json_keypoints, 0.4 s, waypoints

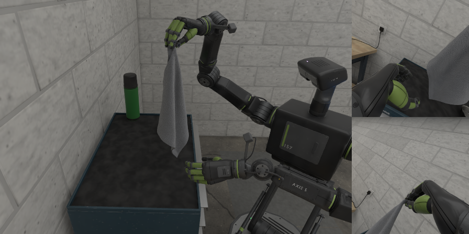R 508 -368 502, 73 -7 -67, 67 -8 74, 0, tips 17 46 124, 23 56 127, 6 43 123, -12 46 122, -28 49 109. L 533 -210 127, -13 -90 -42, -98 19 -10, 60, tips 15 -9 124, 21 -84 125, 4 -84 125, -13 -84 122, -27 -87 109. Camera 1040 188 673, -61 -62 -49, -72 70 2
{"right": {"points": [420.0, -359.1, 583.4, 501.5, -366.9, 495.1, 514.9, -368.5, 509.9], "thumb": [17.1, 45.7, 124.4], "index": [23.2, 56.2, 127.2], "middle": [6.4, 42.9, 123.3], "ring": [-12.3, 46.5, 122.0], "little": [-27.6, 48.7, 109.2]}, "left": {"points": [548.7, -102.3, 177.0, 494.3, -202.8, 123.0, 572.2, -217.8, 131.3], "thumb": [15.0, -9.4, 124.1], "index": [20.9, -83.9, 125.4], "middle": [3.8, -84.2, 125.1], "ring": [-12.6, -84.2, 122.0], "little": [-27.5, -87.1, 109.0]}}

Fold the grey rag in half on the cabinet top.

{"right": {"points": [417.3, -368.5, 591.5, 499.8, -366.3, 503.9, 513.4, -366.3, 519.1], "thumb": [19.5, 79.8, 105.6], "index": [19.5, 31.2, 116.5], "middle": [4.7, 37.3, 119.8], "ring": [-12.3, 46.4, 122.0], "little": [-27.7, 48.9, 109.1]}, "left": {"points": [542.5, -116.8, 146.8, 493.5, -231.3, 125.1, 572.8, -237.6, 125.2], "thumb": [15.1, -9.3, 123.9], "index": [20.8, -83.9, 125.3], "middle": [3.9, -83.8, 125.0], "ring": [-12.6, -84.4, 122.0], "little": [-27.4, -86.4, 108.9]}}
